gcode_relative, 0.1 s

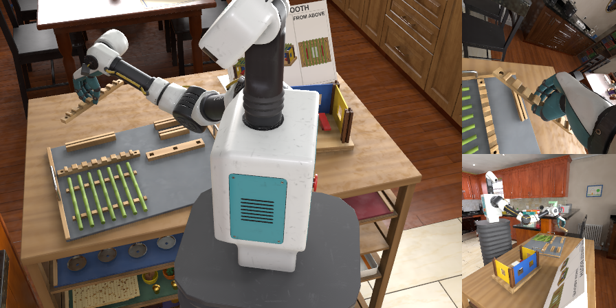R 575 -540 194, 0 0 -100, 96 -26 0, 15, tips 15 32 124, 21 62 125, 4 61 125, -13 59 122, -27 59 110. Base. Camera -83 699 1076, 14 -76 -64, -99 -17 -2

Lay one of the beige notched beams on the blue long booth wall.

G91 G1 X0.4 Y0.1 Z-0.1 A0.0 B0.0 C0.0 S0.3
M100 (base) 0.1 0.0 -1.1
